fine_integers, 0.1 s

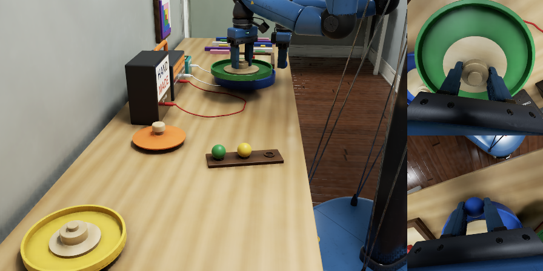R 392 94 81, 0 0 -100, -68 73 0, 34. L 352 314 125, 0 0 -100, -6 100 0, 47. Base. Camera -702 1090 495, 77 -45 -44, -51 -86 -1
39221,9369,8072,-11523,29202,-52,3398,35165,31385,12489,894,-31390,15,4675,0,0,0

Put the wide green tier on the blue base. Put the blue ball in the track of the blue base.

40228,10062,8345,-11525,29206,-50,2428,35177,31365,12527,895,-31386,15,3600,8,-14,-2
